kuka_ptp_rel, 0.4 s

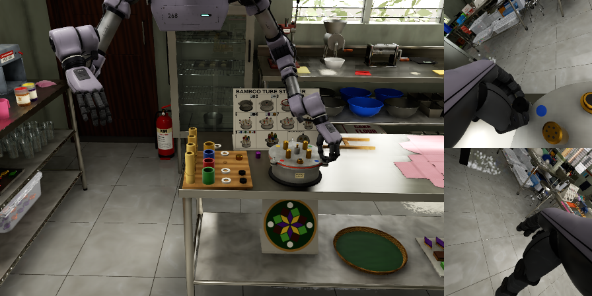R joints 11 30 122 48 -92 -12, 481 -310 413, 0 0 -100, 82 57 0, 96, tips 15 -12 123, 26 105 124, 5 106 125, -16 106 122, -40 102 103. L joints -32 32 91 -1 -29 51, 280 506 117, -1 0 -100, -90 -43 1, 23, tips 15 -28 124, 22 -66 125, 5 -65 125, -12 -42 57, -27 -39 52. Torso joints 706. Base. Camera 1582 -103 806, -90 13 -43, 14 99 0

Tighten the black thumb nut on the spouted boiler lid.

R: PTP_REL {A1 -0.04, A2 -0.05, A3 0.04, A4 -0.03, A5 -0.01, A6 0.01}
L: PTP_REL {A1 -0.33, A2 9.72, A3 0.94, A4 48.48, A5 4.64, A6 -59.16}
L: GRIP(7.7)
L: SET_thumb({thumb_x -0.2, thumb_y 2.9, thumb_z 0.5})
L: SET_index({index_x 0.0, index_y -2.0, index_z 0.3})
L: SET_ring({ring_x -0.1, ring_y -0.5, ring_z -1.1})
L: SET_little({little_x -0.2, little_y -0.7, little_z -1.0})
